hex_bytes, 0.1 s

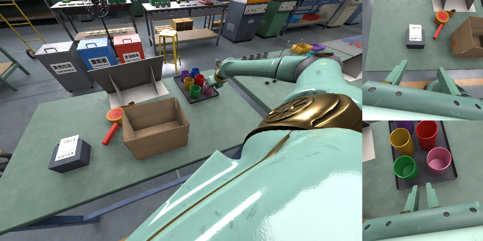R 178 468 636, -21 85 48, 92 0 40, 18. L -441 273 15, -7 82 57, 99 0 13, 70. Base. Head -42 52. Camera 1358, 0 79 62, 100 0 0

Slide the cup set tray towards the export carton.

8028168FC7F17F1806E1D8008008008008008005D4800800800800800
